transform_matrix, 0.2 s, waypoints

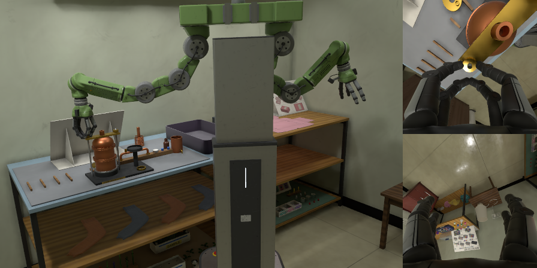R 105 -568 1134, 3 -34 -94, 100 8 0, 126, tips 18 -74 147, 18 74 147, -18 74 147, -18 -74 147. L 13 745 1019, 0 0 -100, -27 -96 0, 19, tips 19 17 146, 18 -19 146, -18 -6 145, -18 4 146. Base. Camera -1645 190 1454, 96 0 -26, -1 -100 -4
right matrix: -0.077 0.997 0.030 0.105 0.937 0.082 -0.340 -0.568 -0.341 0.002 -0.940 1.134; gripper: 0.126; thumb: 0.018 -0.074 0.147; index: 0.018 0.074 0.147; middle: -0.018 0.074 0.147; ring: -0.018 -0.074 0.147
left matrix: 0.962 -0.272 -0.001 0.013 -0.272 -0.962 -0.001 0.745 -0.001 0.001 -1.000 1.019; gripper: 0.019; thumb: 0.019 0.017 0.146; index: 0.018 -0.019 0.146; middle: -0.018 -0.006 0.145; ring: -0.018 0.004 0.146
base: 0.000 0.000 0.000

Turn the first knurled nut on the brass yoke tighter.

right matrix: -0.077 0.997 0.031 0.104 0.937 0.082 -0.340 -0.568 -0.341 0.003 -0.940 1.134
left matrix: 0.935 -0.355 -0.001 0.013 -0.355 -0.935 -0.002 0.746 0.000 0.002 -1.000 1.019; gripper: 0.005; thumb: 0.018 -0.006 0.135; index: 0.018 0.015 0.128; middle: -0.018 0.025 0.125; ring: -0.018 -0.029 0.123
